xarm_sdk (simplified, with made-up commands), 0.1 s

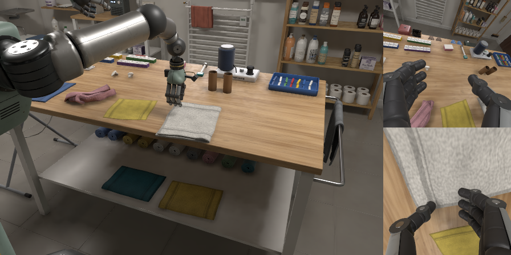R 674 -319 903, 0 0 -100, -100 2 0, 40, tips 0 -30 145, 23 28 146, 0 28 147, -23 28 147. L 737 77 1246, 81 -20 -55, -10 -97 20, 76, tips 0 48 145, 23 -46 147, 0 -46 147, -23 -46 147. Camera -398 -818 1466, 80 32 -51, 37 -93 -1
right.set_servo_cartesian([673.8, -319.0, 903.4, -179.9, -0.3, -91.0])
right.set_gripper_position(269)
right.move_thumb(0.0, -29.9, 145.1)
right.move_index(23.0, 28.1, 146.4)
right.move_middle(0.0, 27.8, 146.7)
right.move_ring(-23.0, 28.2, 146.7)
left.set_servo_cartesian([737.4, 76.8, 1246.3, 160.0, -54.4, 10.6])
left.set_gripper_position(510)
left.move_thumb(0.0, 47.8, 145.1)
left.move_index(23.0, -45.7, 146.6)
left.move_middle(0.0, -45.6, 146.8)
left.move_ring(-23.0, -45.7, 146.8)

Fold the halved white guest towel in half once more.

right.set_servo_cartesian([660.2, -316.7, 901.2, -180.2, -0.2, -68.2])
right.move_thumb(0.0, -30.0, 145.1)
right.move_index(23.0, 28.2, 146.3)
right.move_middle(0.0, 27.7, 146.8)
right.move_ring(-23.0, 27.5, 146.9)
left.set_servo_cartesian([737.4, 77.1, 1245.7, 160.0, -54.4, 10.6])
left.set_gripper_position(509)
left.move_thumb(0.0, 47.5, 145.1)
left.move_index(23.0, -45.2, 146.6)
left.move_middle(0.0, -45.4, 146.8)
left.move_ring(-23.0, -45.4, 146.8)
